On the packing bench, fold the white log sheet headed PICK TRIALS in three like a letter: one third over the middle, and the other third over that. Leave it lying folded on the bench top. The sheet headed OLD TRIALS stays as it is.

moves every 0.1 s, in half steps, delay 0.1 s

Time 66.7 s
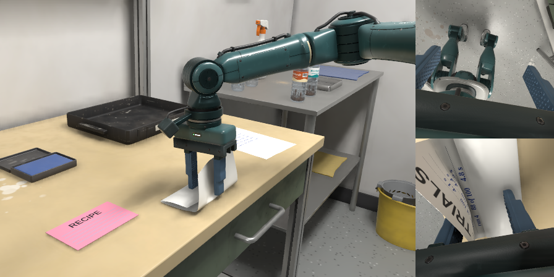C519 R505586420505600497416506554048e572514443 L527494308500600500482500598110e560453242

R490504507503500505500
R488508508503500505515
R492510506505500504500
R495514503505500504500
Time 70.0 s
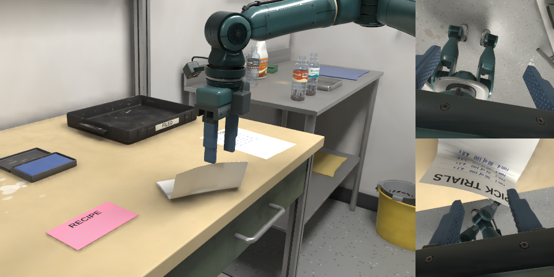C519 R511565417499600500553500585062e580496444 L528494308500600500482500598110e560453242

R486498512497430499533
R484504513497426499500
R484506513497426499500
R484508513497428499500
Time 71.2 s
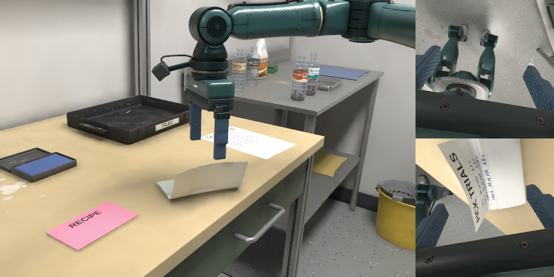C519 R504565421501600496461504592104e576504444 L528494308500600500482500598110e560453242

R498566501495496498500
R499574503495496498500
R501566502
R500550500
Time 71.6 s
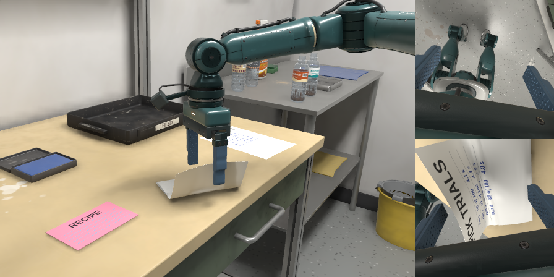C519 R504580422503600492458508591107e574508444 L528494308500600500482500598110e560453242

R500536500500500500500
R501528502497500499494
R500512504488500495500
R499504507478500489486
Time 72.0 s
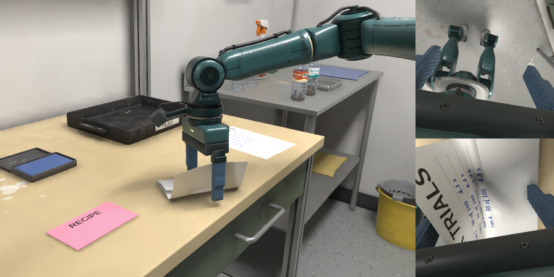C519 R504585422504599490458511590101e573512443 L528494308500600500482500598110e560453242

R497502508471500488500
R497502508470500486489
R498506510473500487500
R497508508473500487490
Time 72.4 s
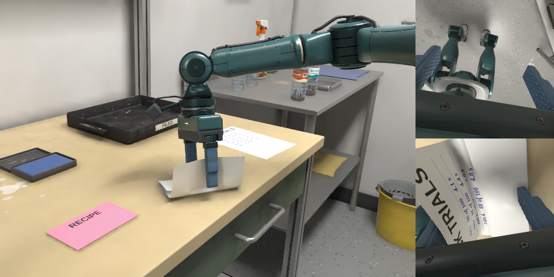C519 R503584425511596475460528587080e571516442 L528494308500600500482500598110e560453242

R497512511476500488490
R497514508479500490490
R499518507487498493490
R499520507493498495490
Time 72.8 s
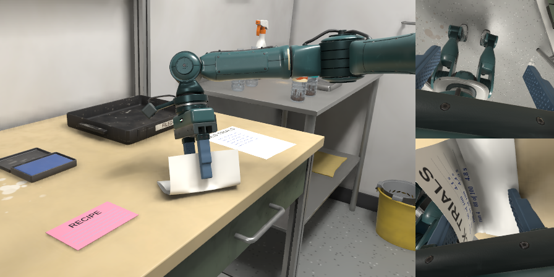C519 R501583428517591462462542582056e566524439 L528494308500600500482500598110e560453242

R499522507498500496490
R499522507502500499490
R498524505511500503500
R500522504517500507500
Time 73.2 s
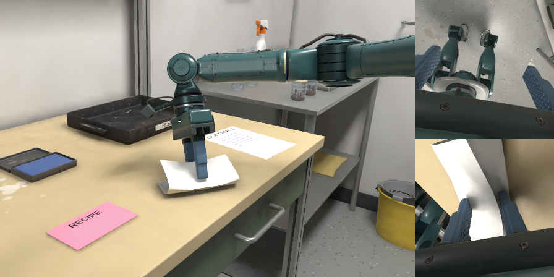C519 R500584430516592463462540583036e565525439 L528494308500600500482500598110e560453242

R501520502516500505503
R502520499513500503509
R503518496514500506500
R505518493518500509513
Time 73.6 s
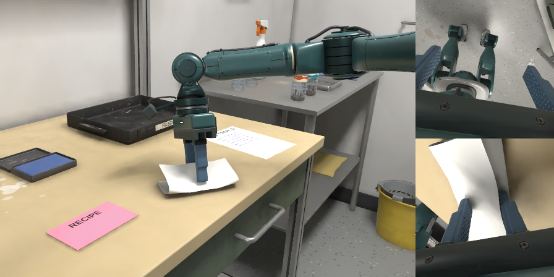C519 R500585429511596475460527587037e568521441 L528494308500600500482500598110e560453242

R504518491520498508500
R503518492522498507512
R502520499525500510500
R502520499523500511500
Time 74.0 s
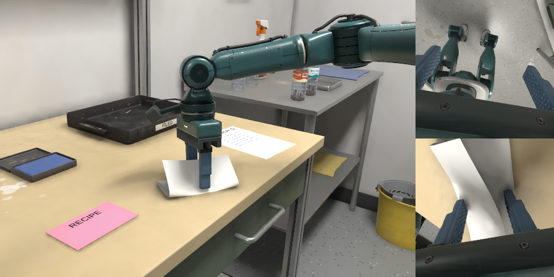C519 R501587428502600494458506591049e572514443 L528494308500600500482500598110e560453242

R502516499514500506500
R502514499505500502500
hold
hold
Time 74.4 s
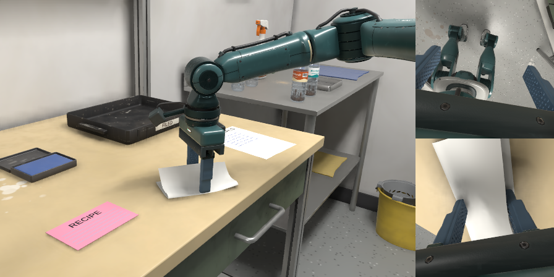C519 R501587428499600501458498591050e573513443 L528494308500600500482500598110e560453242

R502498499499500498500
R502478499
R498448501498500501500
R498428501498502501490
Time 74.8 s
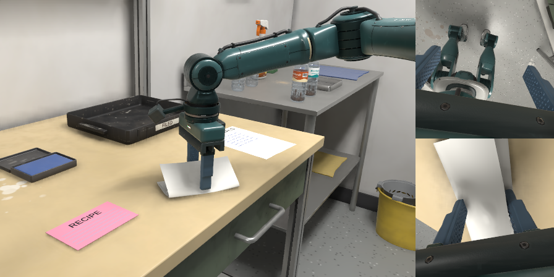C519 R501582428500600500458500591050e573510443 L527494308500600500482500598110e560453242

R500428500500510500500
R501440497500524500500
R503452492499548498500
R506464486500568500500
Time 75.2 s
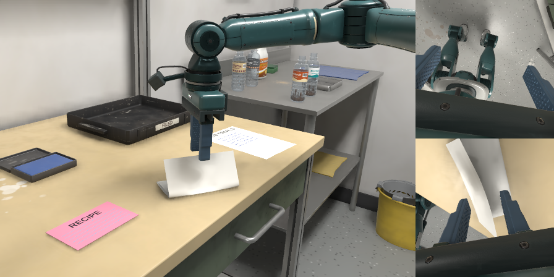C519 R501568427500600500477500597040e575506444 L528494308500600500482500598110e560453242

R508482485500582500500
R506494486500588500500
R506500486500588500500
R506502486500588500500
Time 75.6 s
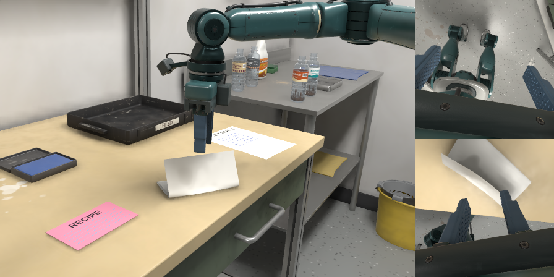C519 R503566424500600501539500592040e576504444 L528494308500600500482500598110e560453242

R506506486500588500500
R506508486498586501500
R505508488498570501500
R505506493500550500500
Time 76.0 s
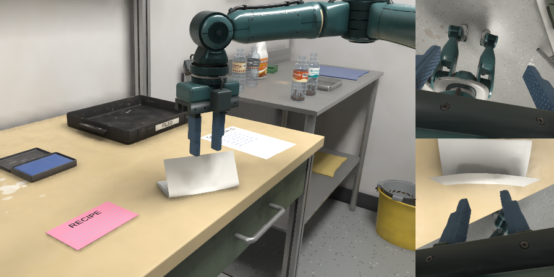C519 R504567421500600500585500553040e576503444 L528494308500600500482500598110e560453242

R503504496500528500500
hold
hold
R491498500500476500522
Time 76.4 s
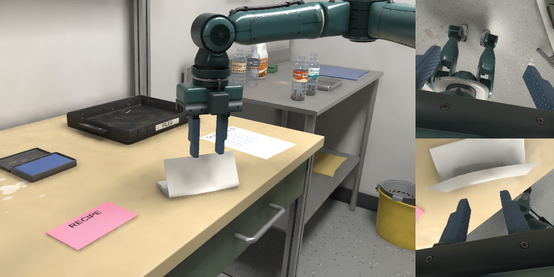C519 R505568421500600500591500542040e576503444 L528494308500600500482500598110e560453242

R485496501497452499500
R480496501496432500500
R476496501494418501500
R474496502494412501500
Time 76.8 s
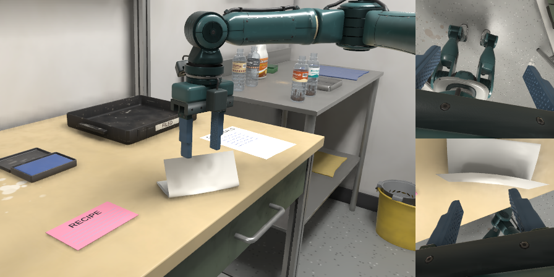C519 R500566421500600497561502579062e573510443 L528494308500600500482500598110e560453242

R474498502494412501500
R476500501492412502500
R475504499489410501500e468532485
R474516502485412501500e466534482
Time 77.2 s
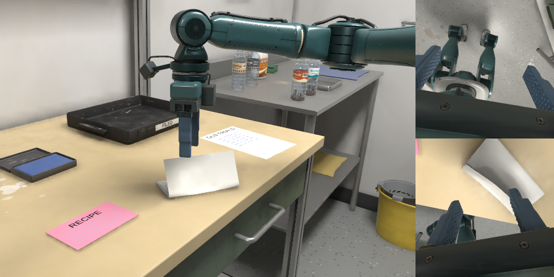C519 R495566421503600491499509600062e567519441 L528494308500600500482500598110e560453242

R474532502480420501500
R481558503483450502500
R490574503491482500500
R498568501
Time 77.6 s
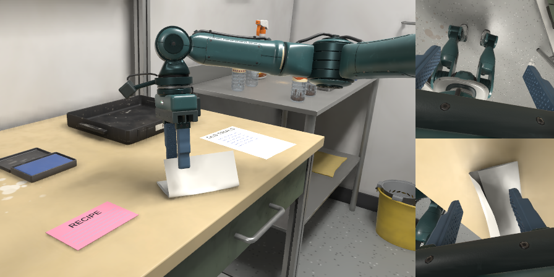C519 R490577422508598482461520590062e561527437 L528494308500600500482500598110e560453242

R500550500497500499500
R500536500
R501526502496502497496
R500516504492500497500
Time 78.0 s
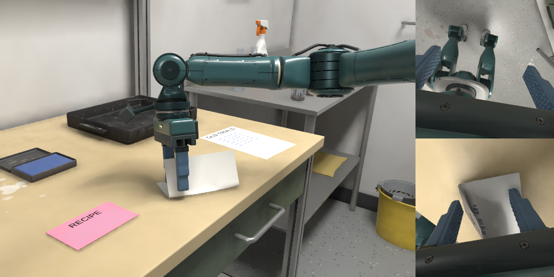C519 R490584422508598480461521590061e561529436 L528494308500600500482500598110e560453242

R498518505488500495492
R499520507496500497500
R501522502507500501497
R501524502518500504500
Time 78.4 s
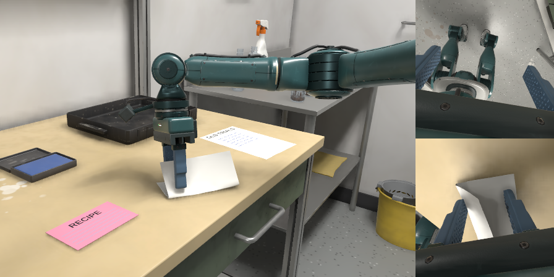C519 R489585423508597478461523589046e560530435 L528494308500600500482500598110e560453242

R502524499524500508504
R502524499525500510500
R502522499524500508500
R502520499515500503500
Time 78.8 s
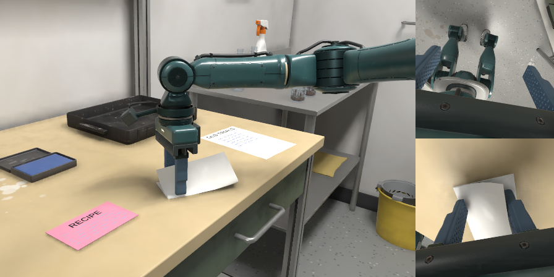C519 R489586423500600497461503592049e563528437 L528494308500600500482500598110e560453242

R501514502504500500500
R503500501499500498500
R502480499497500499500
R498450501497500499500
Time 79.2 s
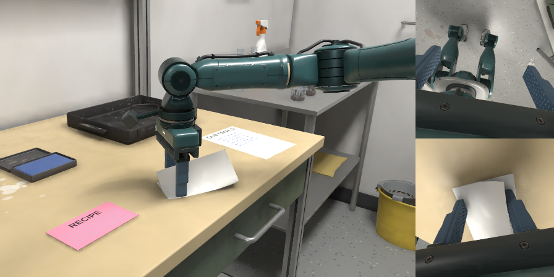C519 R490585423500600500461500592050e564527438 L527494308500600500482500598110e560453242

R499430503500500500512
R504434503500500500500
R511448503
R532462506500500500500
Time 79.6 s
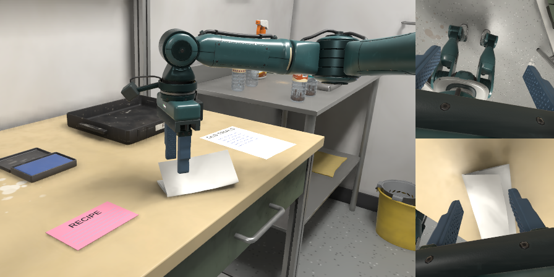C519 R490573424500600500461500592062e564524439 L528494308500600500482500598110e560453242

R553472507
R554484504
R542496503
R521502502500500500500
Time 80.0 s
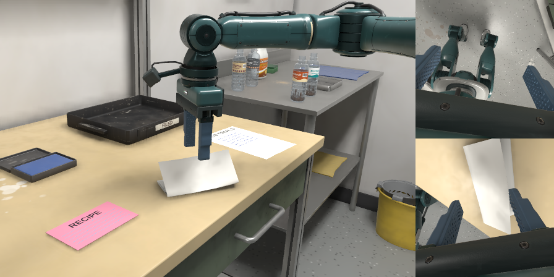C519 R501568425500600500461500592062e572511443 L528494308500600500482500598110e560453242

R507500501
hold
hold
R513502512494500496500
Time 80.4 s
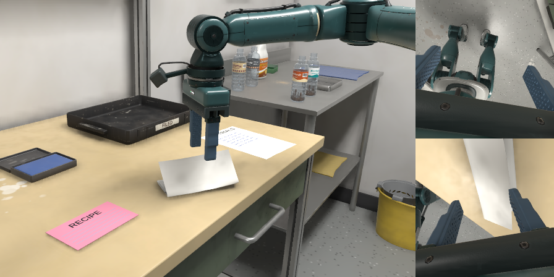C519 R503568425500600500461500592062e575505444 L528494308500600500482500598110e560453242

R530504523486500494500
R541512531481502494500
R543524532478502493500
R531546522483502493500
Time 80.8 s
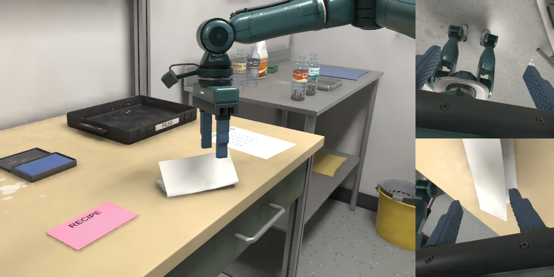C519 R510571430504599489462512592062e579497444 L528494308500600500482500598110e560453242

R518562513491500496500
R510558506494500496500
R504542503
R501532502497500499500
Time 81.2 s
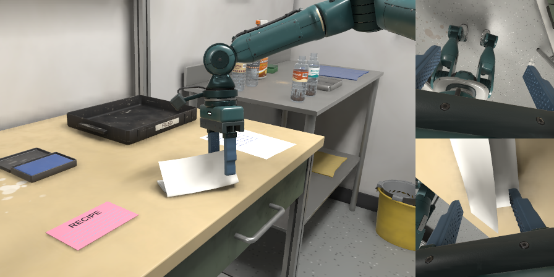C519 R513583433508598481463521591062e578499444 L528494308500600500482500598110e560453242

R501526502495500498496
R500514504492500497500
R500510504491500496493
R498514505499500498500
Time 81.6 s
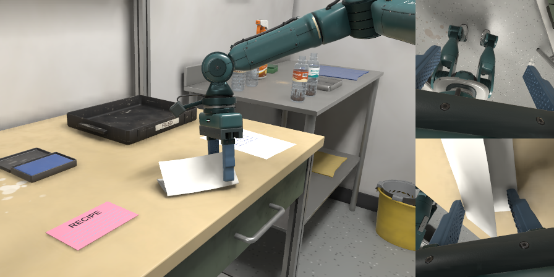C519 R513585433508597477463524590053e577501444 L528494308500600500482500598110e560453242

R499516503507500501497
R501518502518500504500
R503518501524500508503
R502518499526500511500
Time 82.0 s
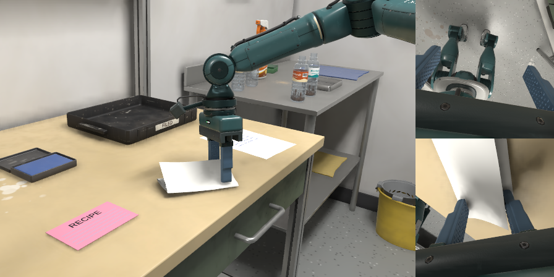C519 R513586434505599486463515592046e577501444 L528494308500600500482500598110e560453242

R502516499525500510500
R502514499516500505500
R502508499
R502496499
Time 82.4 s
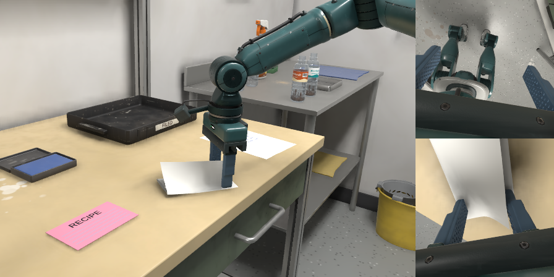C519 R513587434499600501463498593049e579497444 L528494308500600500482500598110e560453242

R502476499497498499500
R498446501
R498428501500502500540
R493432495500514500540
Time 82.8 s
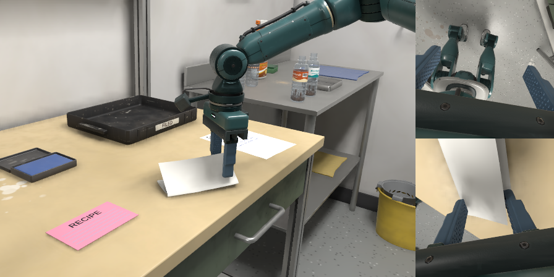C519 R513580434499600500462500592050e580493443 L528494308500600500482500598110e560453242

R489446488499530498540
R484466481497554499537
R481482476498572501500
R480494474500582500500
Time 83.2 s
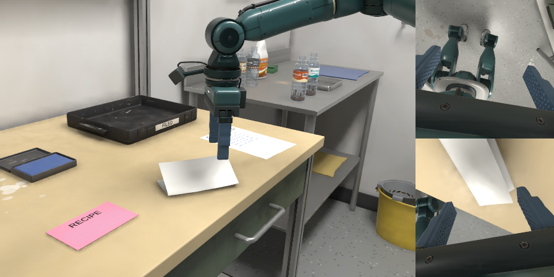C519 R510569431500600500499500600090e580492443 L528494308500600500482500598110e560453242

R480502474500584500500
R481506476500586500500
R485510479500588500500
R490516480500586500500
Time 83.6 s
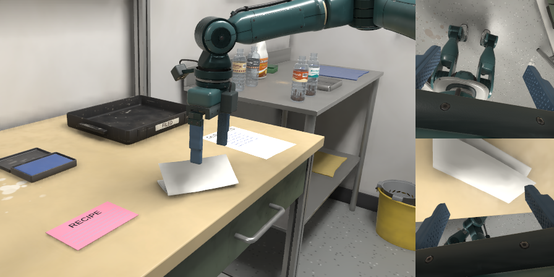C519 R506570425500600500560500580100e577500444 L528494308500600500482500598110e560453242

R493522481500582500500
R497522486501568502500
R500518491501548502500
R503510496500526500500
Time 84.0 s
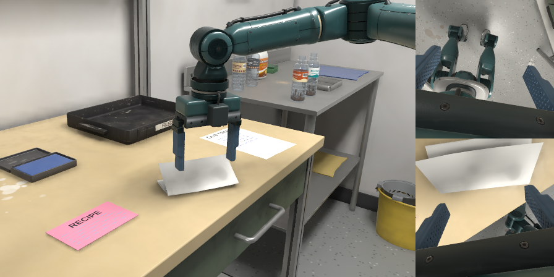C519 R505574422500600501590500544100e575504444 L528494308500600500482500598110e560453242

hold
R500500500
hold
R499502498498500501480
R493510495
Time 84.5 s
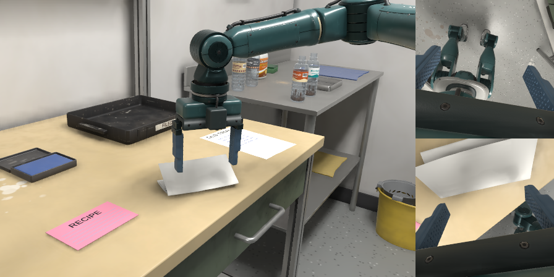C519 R505574422500600501593500538100e575504444 L528494308500600500482500598110e560453242

R485522492500498500500
R478536489500496500500
R478542489
R487538491500498500500
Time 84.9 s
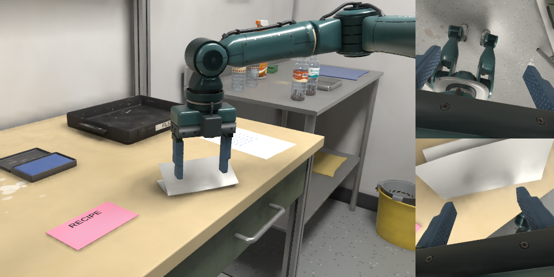C519 R502579420500600500592500539080e573512443 L528494308500600500482500598110e560453242

R496532497
R500528500
R500528500
R500520500
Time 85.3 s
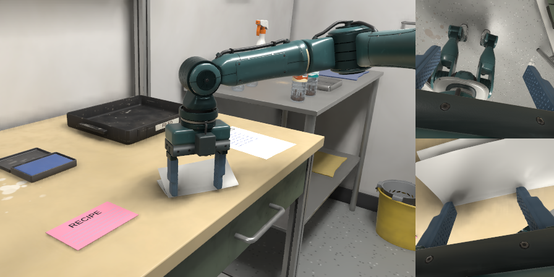C519 R500587419500600500592500540080e571519442 L528494308500600500482500598110e560453242

R502512499
R500496500
R505480502
R523474511500500500500
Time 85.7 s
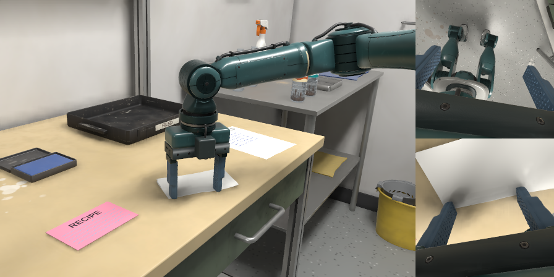C519 R500586419500600500592500540080e571518442 L527494308500600500482500598110e560453242

R543486518
R534514514
R512534505500500500500
R500528500
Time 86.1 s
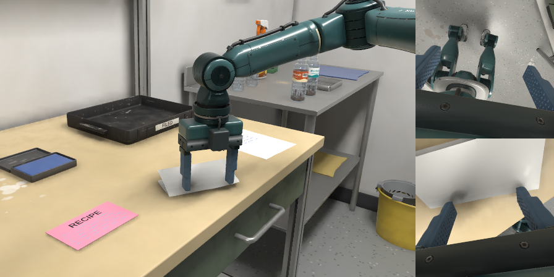C519 R507585422500600500592500540080e574506444 L528494308500600500482500598110e560453242

hold
R503494501
R503478501
R510474506
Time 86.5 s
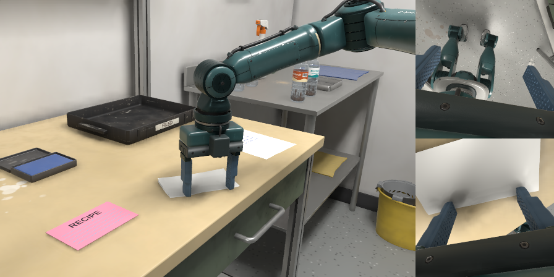C519 R507587422500600500592500540080e574507444 L528494308500600500482500598110e560453242

R520488508
R514516506
R504534503
R500528500
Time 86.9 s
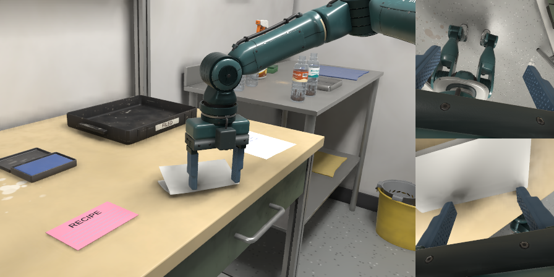C519 R510586423500600500592500540080e575502444 L528494308500600500482500598110e560453242

hold
R503496501
R500476500500500500520
R491444500
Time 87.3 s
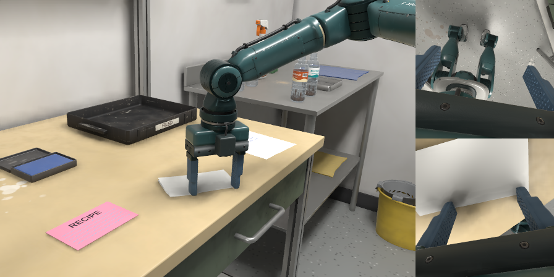C519 R510587423500600500592500540080e575502444 L528494308500600500482500598110e560453242

R487428497e509484500
R492452497
R497484499
hold
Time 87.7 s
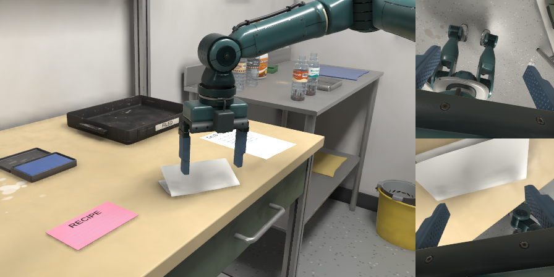C519 R508576423499600501592500540100e577498444 L528494308500600500482500598110e560453242

hold
hold
R497500504499478498490
R495498507501456497500
R493496508504438498500
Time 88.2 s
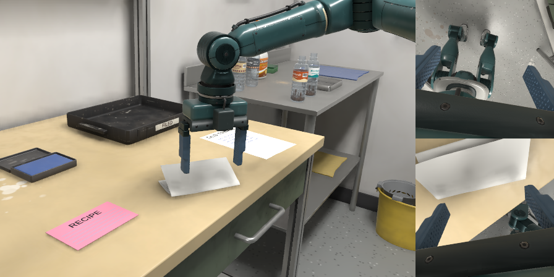C519 R508575424500600500589500546097e577499444 L528494308500600500482500598110e560453242

R492496511504424498500
R492498511504418498500
R490500512504416498500
R490502512504418498500
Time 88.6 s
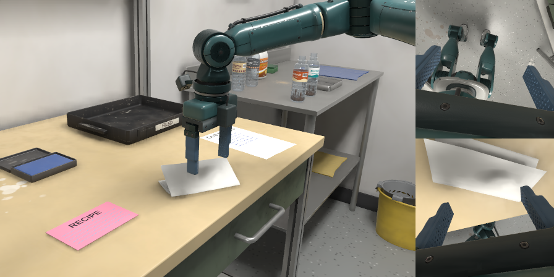C519 R506575426500600503546497589090e576502444 L528494308500600500482500598110e560453242

R489504510504418498500
R491506509504418498500
R491508509504420498500
R493508508504434500500
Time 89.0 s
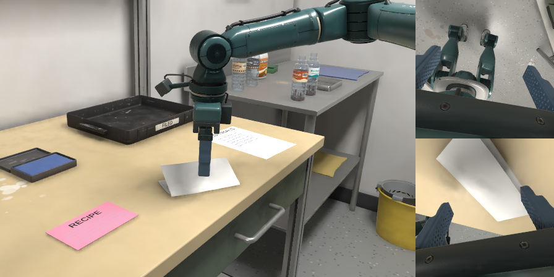C519 R503575428498600505486495599090e575504444 L528494308500600500482500598110e560453242

R494506505503452501500
R497502504502476499500
hold
R500500500500500500500
